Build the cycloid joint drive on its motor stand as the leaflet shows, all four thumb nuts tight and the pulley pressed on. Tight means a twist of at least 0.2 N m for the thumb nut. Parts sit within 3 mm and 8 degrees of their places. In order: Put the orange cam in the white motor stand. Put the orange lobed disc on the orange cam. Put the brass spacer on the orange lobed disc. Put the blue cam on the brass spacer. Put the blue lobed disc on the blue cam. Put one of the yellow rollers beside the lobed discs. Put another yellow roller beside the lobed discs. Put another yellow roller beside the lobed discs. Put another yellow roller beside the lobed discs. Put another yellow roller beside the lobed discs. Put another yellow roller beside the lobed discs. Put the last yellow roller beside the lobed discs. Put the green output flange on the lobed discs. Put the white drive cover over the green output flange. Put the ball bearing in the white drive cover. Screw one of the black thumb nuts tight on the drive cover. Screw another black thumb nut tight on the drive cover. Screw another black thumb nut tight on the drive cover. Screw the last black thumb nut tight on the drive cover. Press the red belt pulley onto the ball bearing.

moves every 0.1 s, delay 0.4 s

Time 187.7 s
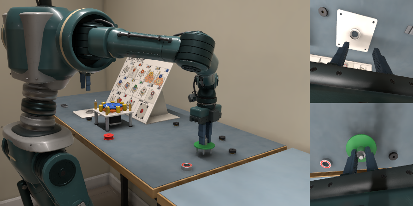C515 R543605519501600500575500566019e525523452 L414589654500600501444499583056e341526639

R467482526500503500500
R462484529500503500500e512495526
R459486532500502500500e513494533
R458488533500502500500e514495539
R458490534500503501500e512497543
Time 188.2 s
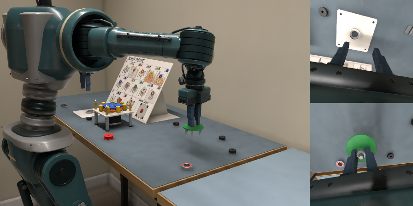C515 R531592529501600500578500562019e527521456 L414588654500600501444499583056e341526639

R461491532500503501500e509498544
R463493529500503500500e506497544
R464494528501503500500
R464494529501503500500
R463495529500503501500
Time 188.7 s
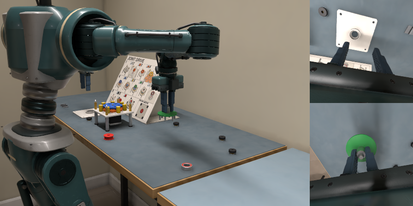C515 R508585547500600499581500558019e534519478 L414589654500600501444499583056e341525639

R463496529500503501500
R464496529500503500500
R465496528501503500500
R465497529501503500500
R467499531500503500500e481497544
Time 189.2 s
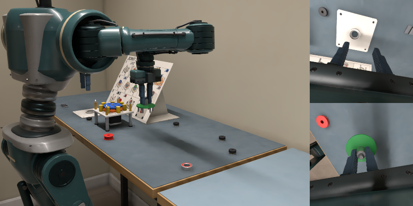C515 R488583562500600499585500553019e533518504 L414588654500600501444499583056e341526639

R469500533500502500500
R471499535501502500500
R472499538
R474500540500501501500
R478503535500501500500
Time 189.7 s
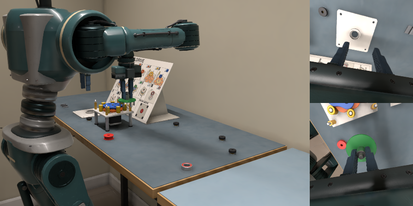C515 R469582579501600499587500549019e523518529 L414589654500600501444499583056e341527639

R483507528501501500500
R489511519
R494512511
R498508504
R500503501
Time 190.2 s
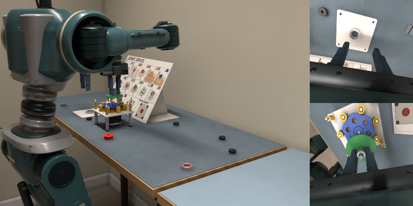C515 R456583598500600499589500546019e509520546 L414589655500600501444499583056e341527639

hold
hold
R500501501
R500502503
R500502503
R500502502
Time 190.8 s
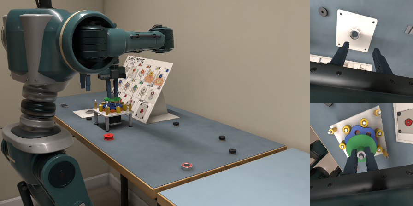C515 R454587601500600500589500546019e506522548 L414589654500600501444499583056e341527639

hold
hold
hold
hold
R499500500
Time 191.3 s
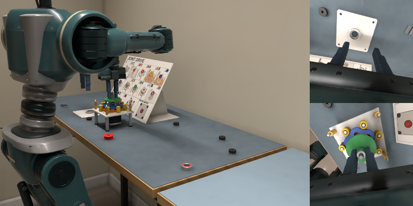C515 R454588602500600500589500546019e506523549 L414589654500600501444499583056e341527639

hold
R499502500
R500503500
hold
R500502500
R500503500
R500503501
R499503501
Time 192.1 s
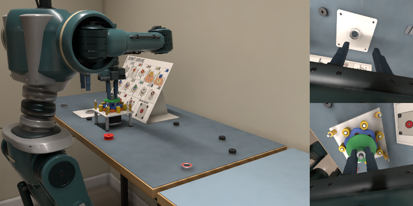C515 R454588602500600500589500546019e505523549 L414589654500600501444499583056e341527639

R499503500
R500503500
R500502500
R501502500
R501503500
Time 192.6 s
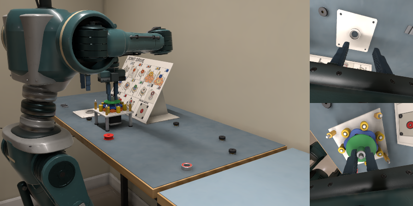C515 R454590603500600500589500546019e505524549 L414589654500600501444499583056e341527639

R500503500
R500504500
R500505500
R500500500
hold
hold
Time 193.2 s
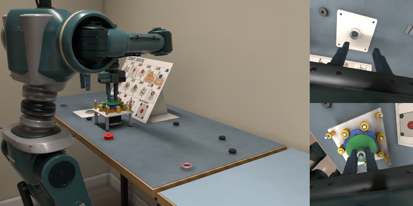C515 R454591603500600500589500546019e505525549 L414588654500600501444499583056e341527639

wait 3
R501500499
hold
R501499499
hold
hold
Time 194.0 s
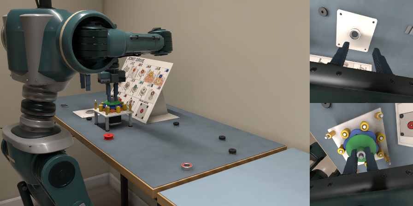C515 R454591602500600500589500546019e505525549 L414589654500600501444499583056e341527639

R500500500
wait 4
R500500499
R500501499
R500502500
hold
R500502501
hold
